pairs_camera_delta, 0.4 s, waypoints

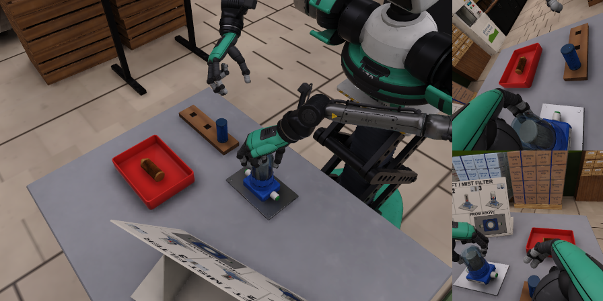R 23 -179 990, 40 89 20, -82 45 -36, 65, tips 15 7 124, 24 86 125, 6 87 125, -9 40 66, -21 39 60. L 88 29 910, 5 67 74, 99 9 -14, 47, tips 14 -13 124, 23 -76 125, 5 -75 125, -10 -43 56, -22 -41 51. Base. Camera 809, -5 -67 -74

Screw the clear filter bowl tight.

R: position x=+0 y=+0 z=+0 grip=+1 thumb thumb_x=+0 thumb_y=-1 thumb_z=+0 index index_x=+0 index_y=+0 index_z=+0 middle middle_x=+0 middle_y=+0 middle_z=+0 ring ring_x=+0 ring_y=+0 ring_z=-1 little little_x=+0 little_y=+0 little_z=+0 | L: position x=+0 y=-1 z=+2 rotation rx=+0.7 ry=+11.7 rz=+13.0 grip=-15 thumb thumb_x=+4 thumb_y=-46 thumb_z=-16 index index_x=-2 index_y=+23 index_z=-6 middle middle_x=+0 middle_y=+22 middle_z=-8 ring ring_x=+0 ring_y=+0 ring_z=+0 little little_x=+0 little_y=+0 little_z=+0 | base forward=+0 left=+0 turn_left=+0.0
